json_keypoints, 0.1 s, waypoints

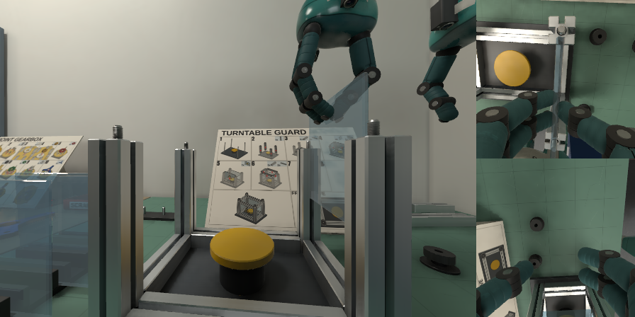R 420 -273 240, -1 -1 -100, -100 0 1, 43, tips 0 -30 145, 12 30 146, -12 30 147. L 401 -86 232, 0 6 -100, 0 -100 -6, 0, tips 0 9 145, 12 -7 146, -12 -7 146. Base. Head 6 0. Camera 190 9 170, 100 10 0, 10 -100 0
{"right": {"points": [420.8, -272.5, 359.6, 451.7, -273.5, 239.5, 388.5, -273.5, 239.8], "thumb": [0.0, -30.4, 145.0], "index": [11.5, 29.6, 146.2], "middle": [-11.5, 30.3, 146.9]}, "left": {"points": [400.1, -92.7, 351.9, 400.6, -95.9, 231.5, 400.5, -75.9, 232.7], "thumb": [0.0, 8.6, 144.8], "index": [11.5, -7.0, 146.4], "middle": [-11.5, -7.1, 146.1]}, "base": [0.0, 0.0, 0.000], "head": [0.097, 0.002]}

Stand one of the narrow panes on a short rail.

{"right": {"points": [420.8, -271.8, 360.5, 452.2, -272.1, 240.4, 388.4, -273.1, 240.6], "thumb": [0.0, -30.5, 145.0], "index": [11.5, 29.7, 146.1], "middle": [-11.5, 30.4, 146.8]}, "left": {"points": [399.4, -91.6, 343.1, 400.1, -95.8, 222.8, 400.1, -75.8, 223.7], "thumb": [0.0, -15.8, 130.6], "index": [11.5, 13.9, 135.4], "middle": [-11.5, 11.1, 136.4]}, "base": [0.0, 0.0, -0.001], "head": [0.085, 0.005]}
